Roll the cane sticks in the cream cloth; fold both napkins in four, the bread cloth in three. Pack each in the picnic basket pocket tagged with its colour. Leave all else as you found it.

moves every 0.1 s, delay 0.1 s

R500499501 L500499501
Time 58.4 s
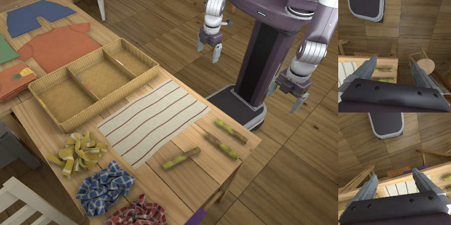C552 R540676465500600500559500419094e555561501 L602671389500600500559500419094e615556427

B503500501
B509501502
B519502504
B528503506
R498501499 B537504509
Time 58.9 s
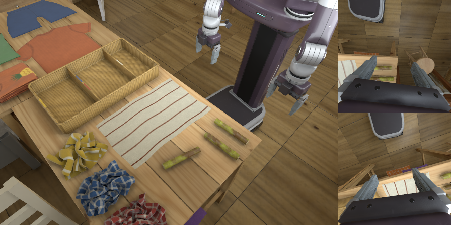C552 R537675461500600500559500420094e552561498 L599670386500600500560500420094e613556424

L498500500 B545505511
B551506512
B557507513
B560507514
B562507514
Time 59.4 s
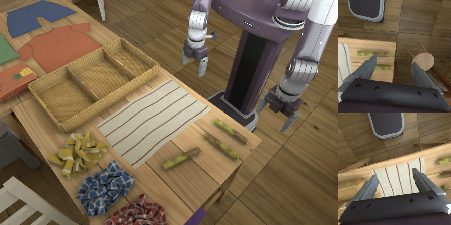C552 R521676439500600500563500422094e535561478 L586670366500600500563500422094e599556407

B564507515
B564507515
B561507514
B557507513
B553506512
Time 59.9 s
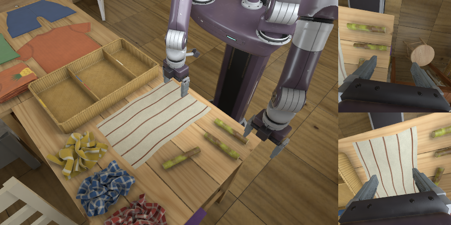C552 R501676410500600500567500426094e514561451 L570671342500600500567500426094e581556383

B547505511
B540504509
B531503507
B522502505
B512501503
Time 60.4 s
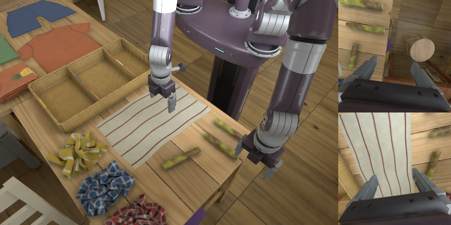C552 R489676391500600500569500428094e500560431 L561671325500600501570500428094e570555366

hold
hold
hold
hold
hold
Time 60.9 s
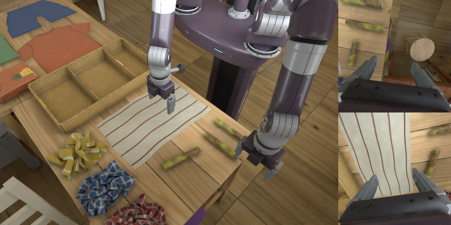C552 R489676391500600500570500428094e498561428 L561670325500600500570500429094e568555363

hold
hold
hold
R500499505500498500500 L500500504500502500500
R499499508500496500497 L500501507500504500497
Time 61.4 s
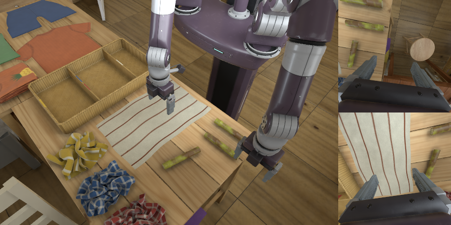C552 R489676390500600500570500429094e498561428 L560671324500600500570500428094e568556363

R498500513500493500507 L500503512500508500500
R498500519500491500507 L501505516500511500497
R498499523500488500500 L501506519500514500500
R498499526500486500497 L501507522500515500497
R498500527500485500500 L501508524500516500500
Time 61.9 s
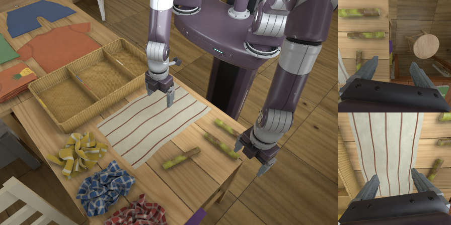C552 R487676399500600500581500441085e497558431 L560674331500600500555500416085e568555364

R498500528500485500500 L501508523500517500496
R498500528500485500500 L501508523500517500500
R498499528501485500495 L500508522500516500497
R498499527501485500500 L501507523500516500500
R497500528500485500497 L501508524500517500497
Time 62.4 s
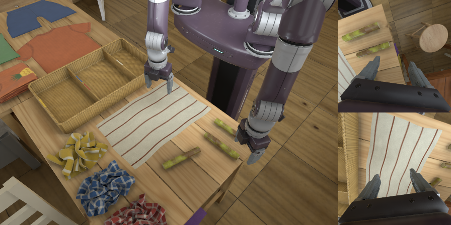C552 R486676413500600500594500467080e495554436 L561679343500600500527500404078e566555366

R497501528500485500500 L501508524500516500500
R497500527500485500497 L501508523500516500497
R497500527500486500500 L501508522500516500500
R497500528501485501500 L501509523500517500497
R497500527501485501500e497498506 L500508523500517501500e494506496
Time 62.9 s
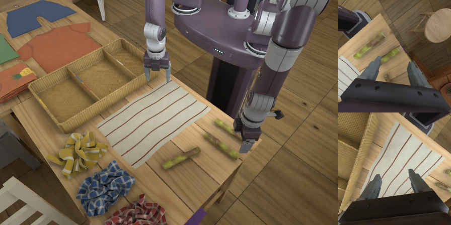C552 R484676427500600499600500494074e491552442 L561684355500600500496500400069e564557367

R497500527500485500495e492498511 L501508523500516500497e492506495
R497500526500485500500 L501509522500516500500e492508495
R497500527500485500497 L501509523500516500497e492510497
R497499527500485500500 L501508523500516500500
R497499527500486500497 L501509523500517500496
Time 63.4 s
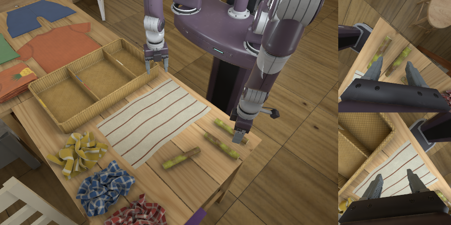C552 R482677441500600499597500522066e487551448 L561689367500600500466500406063e561561365

R497499526501486500500 L501508522500517500500
R496499526501485500500 L501508522500516500500
R497499525501485500500 L501509521499515500500
R498499524500486500496 L501510521500514500496
R499500521500488501500 L501512517500512500500
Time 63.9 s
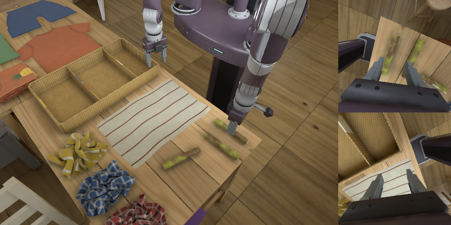C552 R480677455501600500588500548059e486551459 L561694378501600500439500420055e556568364

R499500517501490501500 L501514512500509500500
R501500513501491500500 L501516507
R502500510500493500497 L500518503500502501500
R503501508500494500507 L500519501
R503501508500494500500 L501518501
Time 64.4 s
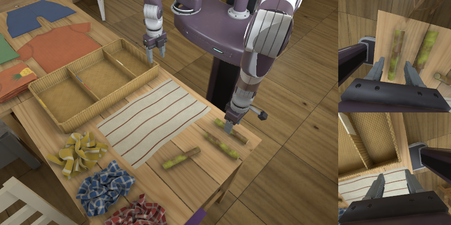C552 R480678462500600499578500562056e487551467 L561703382500600500431500428055e552578362

R503501507501494500500 L501515501
R502501506501495501500 L501513500
R501500504500496500500 L501510500
R501499503500498500503 L501506501
R501500502500499500500 L500502501
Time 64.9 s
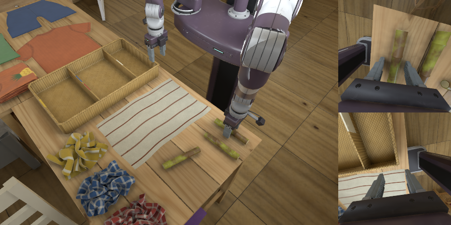C552 R481678465500600500572500569059e488552470 L562710382500600500431500428055e552587359

R501500501500500500496 L500500501
hold
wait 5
R500499502
L501499501
hold
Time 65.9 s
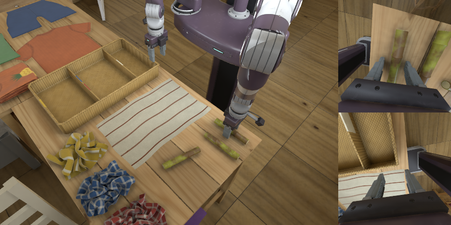C552 R482678465500600500572500570055e488552470 L561711382500600500431500428055e552588359

L500499501
hold
L500499501500500500494
hold
hold
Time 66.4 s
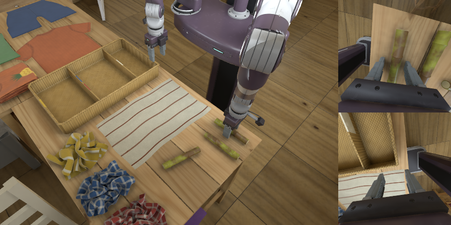C552 R482678465500600500572500570055e488552471 L561711382500600500431500428049e552588359

hold
L501499500500500500488
hold
L500499501
L500500501500500500488
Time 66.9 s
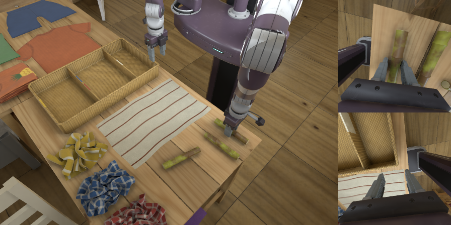C552 R482678465500600500572500570055e488552471 L562710382500600500431500428037e552588359

hold
L500500501500500500490
L500500501500500500490
hold
hold
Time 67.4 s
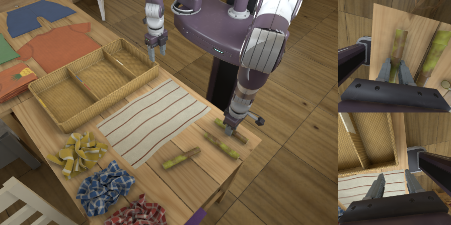C552 R482678465500600500572500570055e488552471 L561710382500600500431500428025e551588359

L501496501
L500491501
L499484501
L498479502
L493477505
L487478508
